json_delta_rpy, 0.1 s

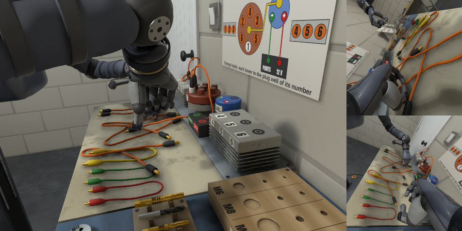R 391 -309 144, -16 6 -98, 34 94 0, 11, tips 17 28 106, 17 66 108, 6 43 74, -10 40 66, -21 39 59. L 455 46 1, 28 -16 -95, -7 98 -19, 0, tips 18 -38 105, 19 -54 107, 7 -45 63, -10 -43 56, -22 -42 51. Base. Camera 372 -721 321, 18 91 -37, 98 -21 -6

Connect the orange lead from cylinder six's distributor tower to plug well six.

{"left": {"grip": 0.01, "thumb": {"thumb_x": -2.0, "thumb_y": 9.0, "thumb_z": 6.0}, "index": {"index_x": -3.0, "index_y": -9.0, "index_z": 6.0}, "middle": {"middle_x": 0.0, "middle_y": 1.0, "middle_z": 4.1}, "ring": {"ring_x": 0.1, "ring_y": 1.3, "ring_z": 2.2}, "little": {"little_x": 0.6, "little_y": 1.0, "little_z": 3.1}}}
